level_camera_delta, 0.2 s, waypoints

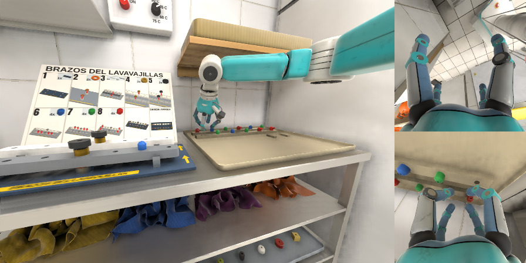R 36 80 531, -2 85 53, -93 -21 29, 34, tips 0 -24 123, 24 0 123, 0 24 123, -24 0 123. L -404 10 -105, 0 100 0, 83 0 56, 126, tips 0 73 123, 73 0 123, 0 -73 123, -73 0 123. Base. Head -34 12. Camera 136, 0 20 98, 100 0 0

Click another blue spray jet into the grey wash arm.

R529502554480512515499t500500500i501500500m500499500r500500500 L500499501500500500500 E504501
